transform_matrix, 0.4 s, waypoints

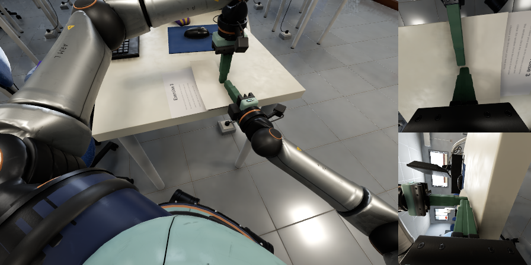R 496 154 753, 70 71 -8, -6 -5 -100, 0. L 516 180 753, 1 2 -100, -70 71 0, 0. Camera 100 34 1084, 49 27 -83, 49 -87 0
right matrix: 0.712 -0.056 0.700 0.496 -0.702 -0.054 0.710 0.154 -0.002 -0.997 -0.078 0.753; gripper: 0.000
left matrix: -0.711 -0.703 0.013 0.516 -0.703 0.711 0.019 0.180 -0.023 0.004 -1.000 0.753; gripper: 0.000

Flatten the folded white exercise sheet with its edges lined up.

right matrix: 0.710 -0.077 0.700 0.490 -0.705 -0.067 0.706 0.146 -0.007 -0.995 -0.101 0.735
left matrix: -0.714 -0.700 0.009 0.516 -0.700 0.714 0.011 0.180 -0.015 0.001 -1.000 0.749
